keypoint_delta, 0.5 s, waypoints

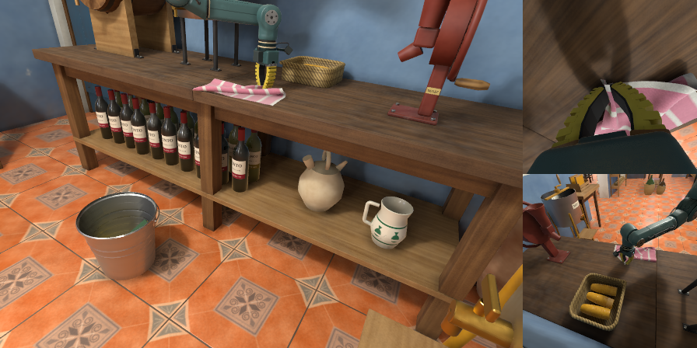R 29 275 1076, 0 100 0, 59 -1 -81, 5. Base. Camera 980, 3 51 86, 100 -7 0

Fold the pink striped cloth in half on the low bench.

R500501500497500504502500496 B500500500
